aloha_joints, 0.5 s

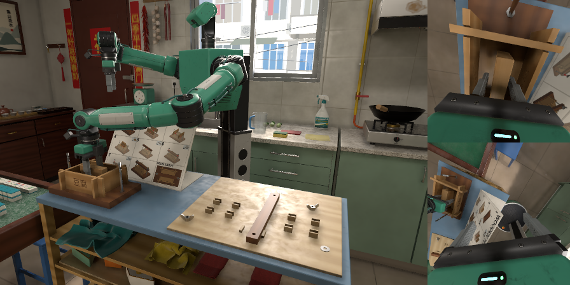R joints 105 27 -88 102 -76 95 -83, 537 -59 371, 0 -1 -100, -34 -94 0, 110. L joints 69 32 -79 75 -108 86 -13, 687 210 79, -1 1 -100, -83 -56 0, 46. Torso joints 750. Base. Camera 825 1280 476, -51 -82 -27, -85 53 0
[1.203, 0.551, -1.378, 1.312, -1.877, 1.497, -0.233, 0.42, 1.826, 0.466, -1.541, 1.784, -1.324, 1.666, -1.457, 1.00, 0.750, 0.000, 0.000, 0.000]

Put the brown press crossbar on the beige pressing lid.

[1.274, 0.594, -1.335, 1.392, -1.821, 1.596, -0.146, 0.42, 1.826, 0.466, -1.541, 1.785, -1.324, 1.666, -1.456, 1.00, 0.750, 0.000, 0.000, 0.000]
